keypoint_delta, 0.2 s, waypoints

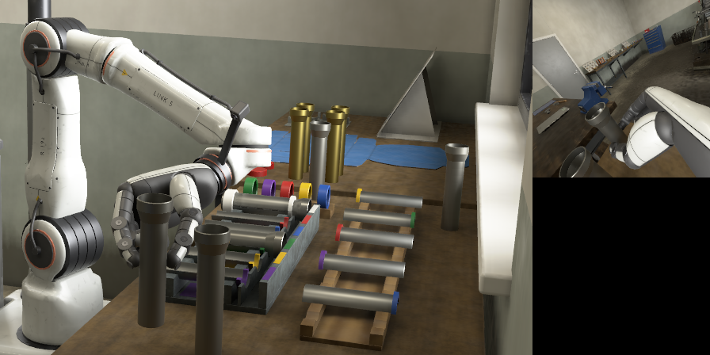R -134 377 1126, 8 48 -88, -100 0 -9, 16, tips 20 40 177, 21 90 178, 9 64 89, -14 60 80, -31 59 72. Camera 495, 1 23 97, 100 -5 0

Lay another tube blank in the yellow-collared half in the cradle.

R502464510493511507523511508t503523494i503478493m500499500r500500499l501500500
